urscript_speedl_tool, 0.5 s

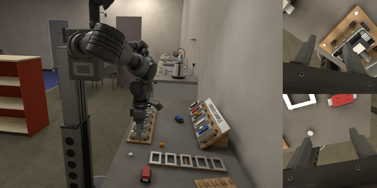R 4 412 777, 0 100 0, -13 0 -99, 70. L 61 508 1561, 0 100 0, 36 0 -93, 51. Base. Camera 619, 1 29 96, 100 -2 0

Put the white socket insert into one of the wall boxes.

speedl(in_tool([0.000, 0.000, 0.000, 0.00, 0.00, 0.00]), a=5) # right
rq_move(92) # right
speedl(in_tool([0.039, -0.098, 0.018, 0.01, 0.00, -0.69]), a=5) # left
rq_move(137) # left
set_base([0.000, 0.000, 0.000])
